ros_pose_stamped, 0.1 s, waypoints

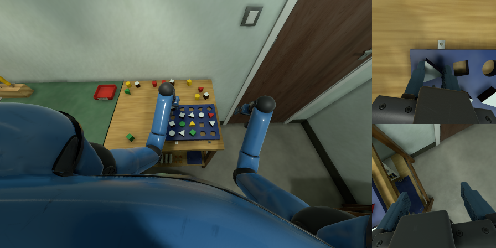R 586 -214 880, 43 0 -90, 0 -100 0, 94. L 561 226 829, 28 3 -96, 11 -99 1, 33. Base. Camera 95 17 1486, 48 13 -87, 25 -97 0
right_pose: {position: {x: 0.5862, y: -0.2145, z: 0.8797}, orientation: {x: 0.975, y: 0.000, z: 0.222, w: 0.002}}
right_gripper: {position: 0.0940}
left_pose: {position: {x: 0.5611, y: 0.2257, z: 0.8291}, orientation: {x: -0.988, y: -0.056, z: -0.142, w: 0.005}}
left_gripper: {position: 0.0330}
base: {forward: 0.0000, left: 0.0000, turn_left: 0.000}

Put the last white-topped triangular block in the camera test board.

right_pose: {position: {x: 0.5860, y: -0.2145, z: 0.8801}, orientation: {x: 0.975, y: 0.000, z: 0.222, w: 0.002}}
left_pose: {position: {x: 0.5612, y: 0.2258, z: 0.8219}, orientation: {x: -0.988, y: -0.055, z: -0.142, w: 0.005}}
left_gripper: {position: 0.0000}
